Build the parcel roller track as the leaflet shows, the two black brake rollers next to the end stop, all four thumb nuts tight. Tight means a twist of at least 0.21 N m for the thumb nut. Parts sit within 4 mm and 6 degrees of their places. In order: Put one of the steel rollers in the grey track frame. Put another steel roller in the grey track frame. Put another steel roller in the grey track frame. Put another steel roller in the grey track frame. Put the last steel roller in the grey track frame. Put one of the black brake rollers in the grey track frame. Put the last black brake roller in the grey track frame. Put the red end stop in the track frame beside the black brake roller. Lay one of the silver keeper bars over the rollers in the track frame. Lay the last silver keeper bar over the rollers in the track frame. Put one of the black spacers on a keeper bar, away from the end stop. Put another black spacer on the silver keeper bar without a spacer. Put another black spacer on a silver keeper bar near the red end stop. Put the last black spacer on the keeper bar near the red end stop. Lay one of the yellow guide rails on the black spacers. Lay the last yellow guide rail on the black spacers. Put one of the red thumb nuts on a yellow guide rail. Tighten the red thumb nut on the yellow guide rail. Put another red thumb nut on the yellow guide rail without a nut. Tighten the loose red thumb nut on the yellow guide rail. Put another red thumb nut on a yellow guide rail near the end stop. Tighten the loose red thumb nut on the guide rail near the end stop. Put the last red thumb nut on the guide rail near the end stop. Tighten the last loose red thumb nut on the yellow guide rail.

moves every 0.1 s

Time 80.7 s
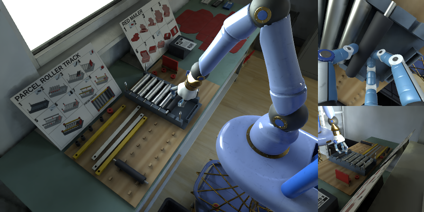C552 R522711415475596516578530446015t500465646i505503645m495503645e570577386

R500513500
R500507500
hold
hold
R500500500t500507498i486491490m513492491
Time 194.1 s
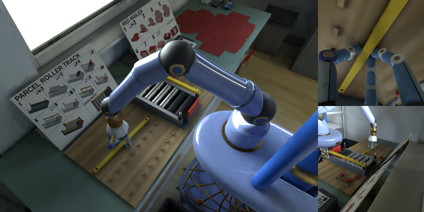C552 R455722368500600500422500563016t500469647i508504646m493504647e510599363

Rt500505500i496498500
Rt500505500i496498500
Rt500510496i488494492m512493491
Rt500520491i476487481m524486480
R501497500500501500500t500527486i469482470m532482469
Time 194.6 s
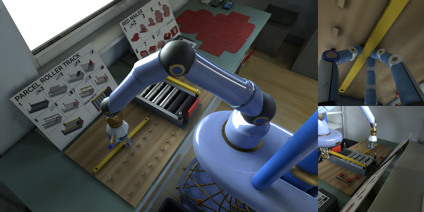C552 R455722368500600500422500563010t500474646i506503646m495503646e510599363

R501487501500502500500
R502478503500503500500t500527487i469483472m531482471
R503474505500505500500
R503479505500505500500t500526487
R502489503
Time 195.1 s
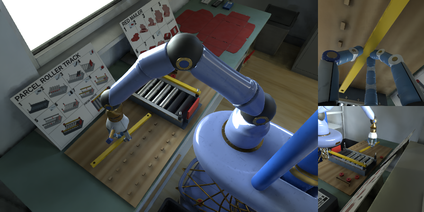C552 R456712369500600500426500568008t500475646i505503646m496502646e515593363

R501497501
hold
hold
R503487504500503500500
R507475509500507500500
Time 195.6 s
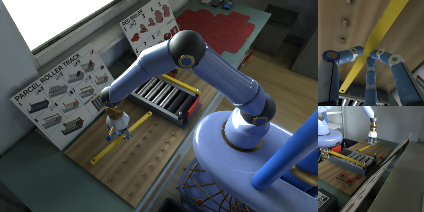C552 R457708371500600500429500570008t500475646i505502646m496502646e516592363

R514467519500516500500
R520466527500524500500
R524470532500529500500
R525475534500530500500
R525480534500530499500
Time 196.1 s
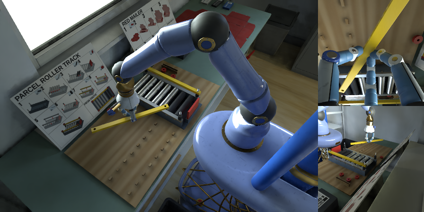C552 R468693386499600500467500594008t500475646i505502646m496502646e528581366

R525484533500529499500
R525487533500529499500
R525489533500529500500
R525492533501530500500
R525494533501530499500
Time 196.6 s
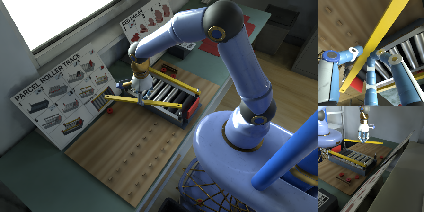C552 R481688403499600500521500598008t500475646i505502646m496502646e536576369

R524497531500529499500
R522501529500527500500
R517507523500521500500
R511510515500514499500
R505507507501507499500
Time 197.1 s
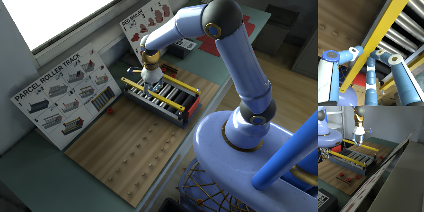C552 R490691415500600499556500583008t500475646i505502646m496502646e536576372

hold
hold
hold
R500505500
R500511499
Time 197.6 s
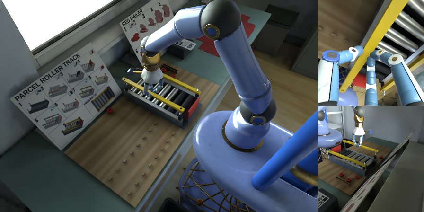C552 R490692415500600500557500582008t500475646i505502646m496502646e535577372

R500513499
R501511500
R501505500
R500501500
hold
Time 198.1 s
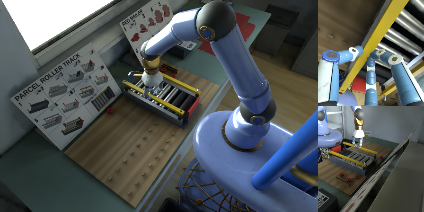C552 R490696415500600500557499582008t500475646i505502646m496502646e533579373

hold
R500509500
R500517500
R500514500
hold
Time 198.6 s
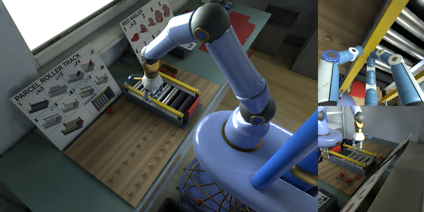C552 R490702415501600500557499582008t500475646i505502646m496502646e530581375

hold
hold
Rt500520491i476486480m525486480
Rt500507498i491495495m509495495
R500498500t500499500i501500500m499500500
R500497500t500499500i501500500m499500500
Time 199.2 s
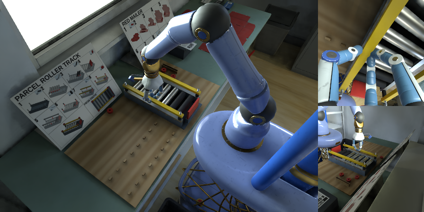C552 R490701415500600500557499582012t500472646i507504647m494504647e531581375

R500494500t500499499i501500499m499500499
R501490500t500499499i501501499m499501499
R501487500t500495499i505503499m495503499
R500487500t500489500i515509500m485509500
R499491500499501500500t500485501i521513501m478513501
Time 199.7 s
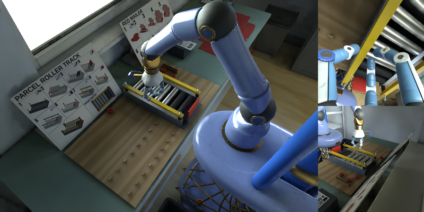C552 R490696415500600500557500582031t500464646i516509646m485508646e533578373

Rt500490501
R500500500500500500500t500496501
Rt500502500
Rt500504500
Rt500504500
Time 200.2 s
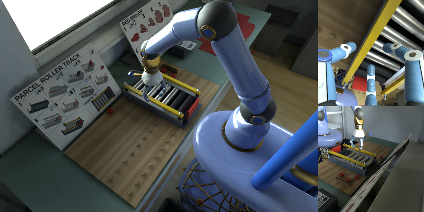C552 R490695415500600500557500582056t500460647i530517647m470517647e534578373

R499499500500499500500t500502500i497498500m503498500
R496493499500495500500t500506500i495497500m505497500
R489488499500489500500t500511500
R477488498500479500500t500503500i496497499m504497499
R466493497500469500500t500511497i484491494m516491494
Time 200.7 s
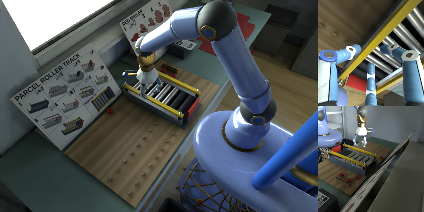C552 R483691415500600500537500593042t500468647i524514646m476514646e533578373

R456498496500461500500t500503500i499500500m501500500
R450502496499457500500t500508498i493496497m507496497
R448507495499456500500t500499502i507504503m493504503
R447511496500456501500t500498501
R447515495500456501500
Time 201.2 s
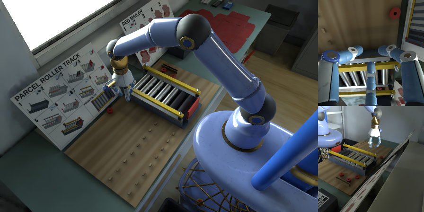C552 R456694412501600500460500592037t500473647i522513646m478513647e521590379

R448519496499456501500
R453525496499459501500
R461530497500465501500m499500500
R474531498500476501500
R485528499500487501500
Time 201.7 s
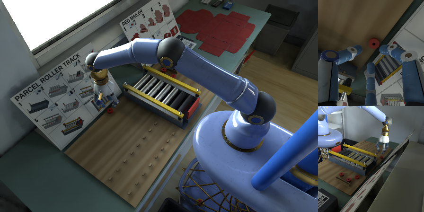C552 R437708410501600500415501553040t500472647i524514647m476514647e507612385

R494517500500495502500
hold
hold
hold
R500507500
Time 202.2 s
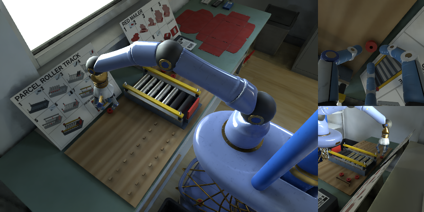C552 R436711410500600500414500551040t500472647i524514647m476514647e506615385

R500515499
R500520499
R500519500
R500514501
R500510500
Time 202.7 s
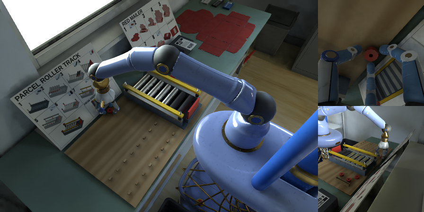C552 R436720410500600500414500551040t500472647i524514647m476514647e505620386

hold
hold
hold
Rt500503500i497498500m503498500
Rt500505500i495497500m505497500
Rt500505500m505497500
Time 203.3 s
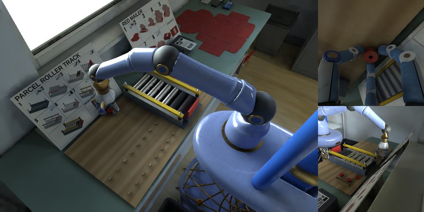C552 R436721410500600500414500551033t500475647i521512647m479512647e504621386

Rt500505500i495497500m505497500
Rt500505500i496497500m505498500
Rt500502499i496498498m504498498
Rt500509496i488493494m512493494
Rt500514493i481489489m519489489
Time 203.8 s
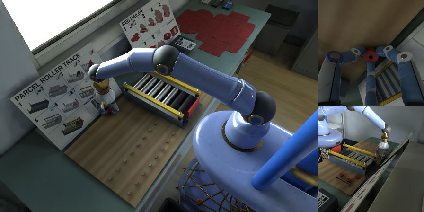C552 R436721410500600500414500551024t500479646i517510646m483510646e504621386

R501498500t500514493
R501490500500499500500t500514493i482490489m519489489
R500482501500497500500
R501477502500494500500t500514494i481490489m520489489
R502478502500493499500t500515493i480489489m521488488
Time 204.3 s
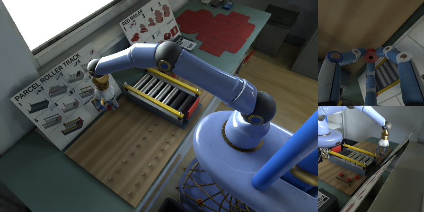C552 R436713410499600500411500545023t500480646i516509646m483509646e506617386

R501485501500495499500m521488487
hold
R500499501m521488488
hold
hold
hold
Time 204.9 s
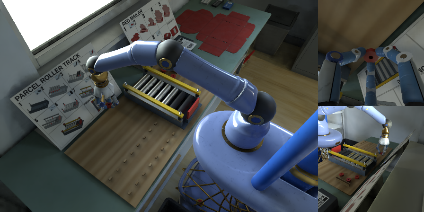C552 R436711411500600500410500543023t500480646i516509646m483509646e507615386

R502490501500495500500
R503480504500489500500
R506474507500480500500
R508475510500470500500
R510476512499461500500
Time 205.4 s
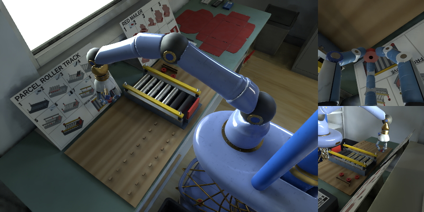C552 R439701413500600500401500515023t500480646i516509646m483509646e510609388

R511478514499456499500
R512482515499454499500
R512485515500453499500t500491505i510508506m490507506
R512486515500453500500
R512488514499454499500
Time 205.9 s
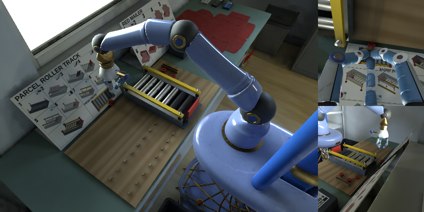C552 R445692421500600500422500437011t500484645i511506644m489506644e518603395

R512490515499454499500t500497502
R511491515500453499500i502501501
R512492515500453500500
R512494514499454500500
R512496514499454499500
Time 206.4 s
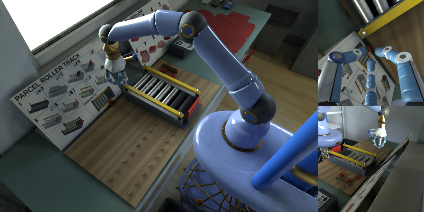C552 R451687429500600500496500400021t500481647i516509646m484509646e525601403

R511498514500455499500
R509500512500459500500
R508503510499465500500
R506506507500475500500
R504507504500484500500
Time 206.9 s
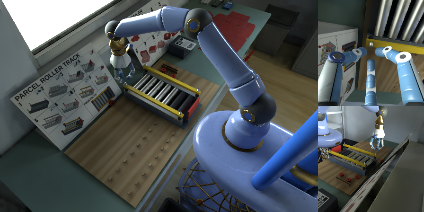C552 R455688435500600500560500420021t500481647i516509647m484509646e529602409

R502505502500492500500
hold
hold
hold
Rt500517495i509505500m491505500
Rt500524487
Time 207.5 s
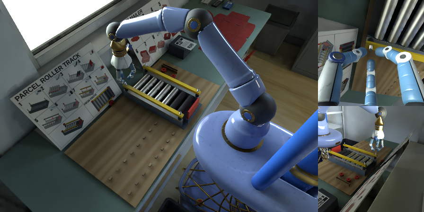C552 R456690435500600500566500424020t500485646i517510647m483510646e529603410

Rt500526481i509505500m491505500
Rt500523478i508504500m492505500
Rt500519480i506503500
Rt500515483
Rt500511482
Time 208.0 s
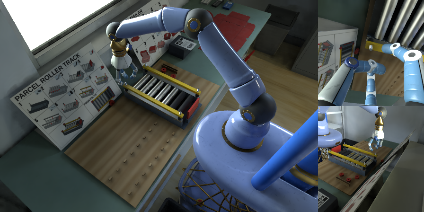C552 R456690435500600500565500424043t500522616i529516647m471517646e529603409

Rt500506490
Rt500502494
Rt500500496
hold
Rt500500496
R498499499t500500496
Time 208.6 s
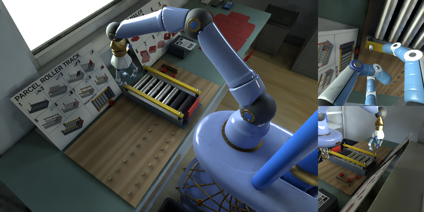C552 R456690435500600500565500424048t500528602i529517647m471517646e529603409

R490496496
R479495491
R466508487
R458525484t500500501
R461540485
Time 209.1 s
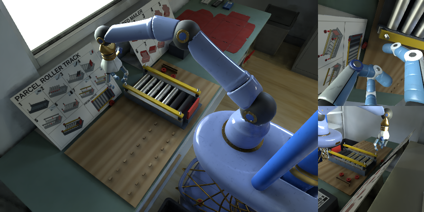C552 R443693430500600499565499424048t500528599i529517647m471517646e518614406

R470547488t500500502
R482544493t500500502
R491536497t500500502
R497521499
hold
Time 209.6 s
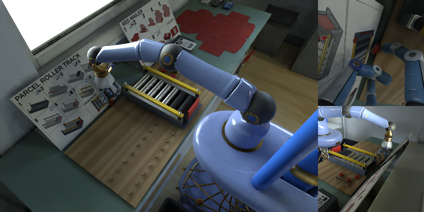C552 R434712426500600499565499424048t500528602i529517647m471517646e509631402

hold
hold
hold
hold
R501508501500502500500
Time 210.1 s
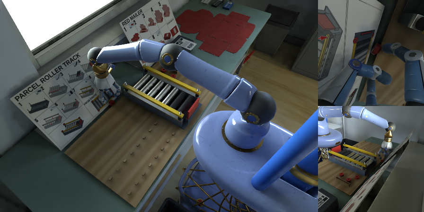C552 R434713426500600500565500424048t500528602i529517647m471517646e509631402

R501516501500504500500
R500517500500504500500
R500514500500503500500
R500511500
R500508500
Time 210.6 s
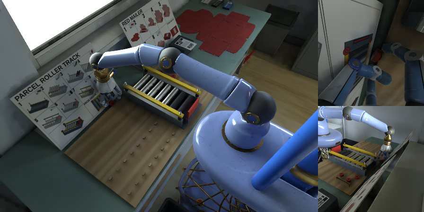C552 R434720427500600500561500421048t500528602i529517647m471517646e508635402

R500505500t500500501
hold
Rt500500502
Rt500500501
Rt500499499i491495500m509495500
Ri493496502m507496502
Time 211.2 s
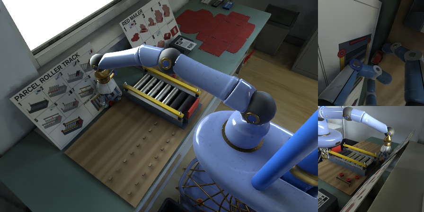C552 R434721427500600500561500421046t500529603i528516647m472516647e508636402

Rt500498498i493496502m507496502
Rt500499500i492496501m507496501
Rt500500501i490495499m509494499
Rt500501500i489494498m510494498
Ri489494498m511495498
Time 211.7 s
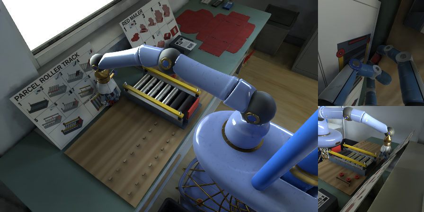C552 R434721427500600500561500421032t500528602i520510649m480510649e508636402

Rt500501501i487495497m512496498
Rm514498497
Ri487498496
hold
hold
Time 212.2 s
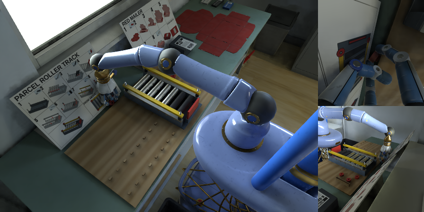C552 R434721427500600500561500421031t500529603i519507650m481508650e508636402

hold
R500497500
R500492500
R500486500
R500482500
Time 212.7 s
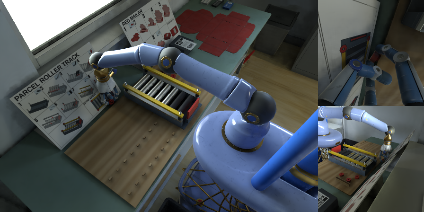C552 R434718427500600500561500421031t500529603i519507650m481508650e509634402

R500481500
R501483500
R500489500
hold
hold
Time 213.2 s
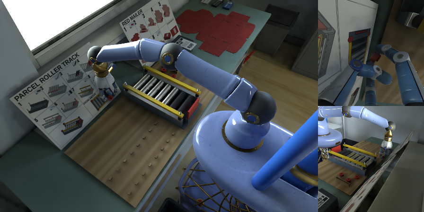C552 R434711427500600500561500421031t500529603i519507650m481508650e509630402

hold
R504494496505502499500
R508490492510505499500
R511489488517509500500
R513493486521511500500
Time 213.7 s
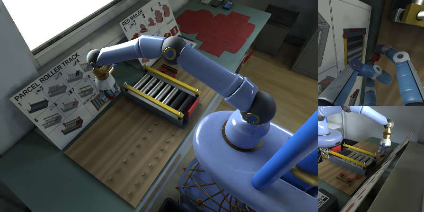C552 R437709424501599513555510417031t500529603i519507650m481508650e511619398

R512496484523512501500
R512497484524512502500
R512498484524512503500
R511499484524512504500
R511501484524511504500
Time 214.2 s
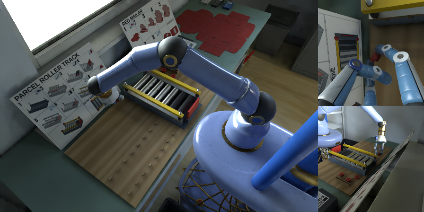C552 R444708417504586551535547419031t500529603i519507650m481508650e507608377

R511501484525510505500
R511502484525509506500
R511503484525509507500
R511504484525508508500
R510506485525507509500
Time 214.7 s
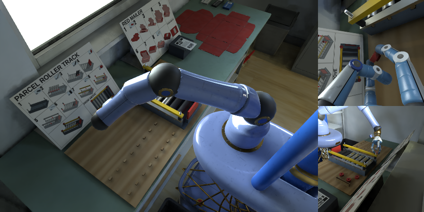C552 R450708410508557582516580442031t500529603i519507650m481509650e502614354

R510507485525506509500
R509509486525505509500
R508512489520503508500
R506513492515502506500
R504508496508501503500
